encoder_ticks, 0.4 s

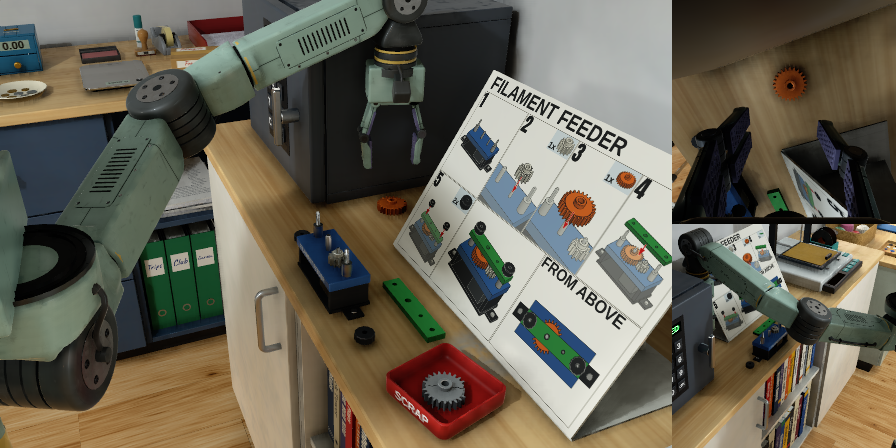R joints -66 108 77 62 79 110 105, 733 329 976, 0 -1 -100, 96 -27 0, 66. Torso joints 557. Base. Camera 340 -564 1405, 27 82 -50, 95 -32 0
1301,3277,2923,2749,2949,3297,3247,66,557,0,0,2048

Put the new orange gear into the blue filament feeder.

1318,3254,2949,2709,2977,3270,3269,66,557,0,0,2048
